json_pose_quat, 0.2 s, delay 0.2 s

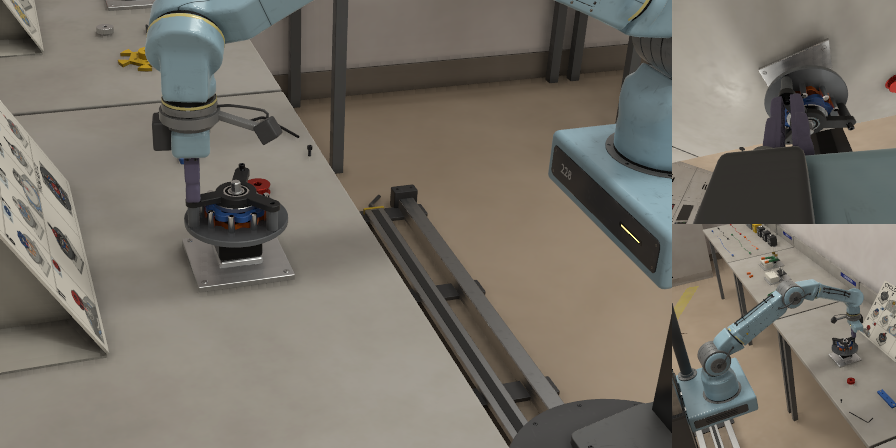R 732 40 116, 0 0 -100, -18 -98 0, 7. Base. Camera 921 1213 743, -26 -83 -49, -96 29 2
{"arm": {"position": [0.732, 0.040, 0.116], "rotation": [0.001, 0.996, -0.090, 0.002], "gripper": 0.007}, "base": [0.000, 0.000, 0.000]}

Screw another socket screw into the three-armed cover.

{"arm": {"position": [0.733, 0.041, 0.117], "rotation": [0.002, 0.980, -0.201, 0.001], "gripper": 0.000}}
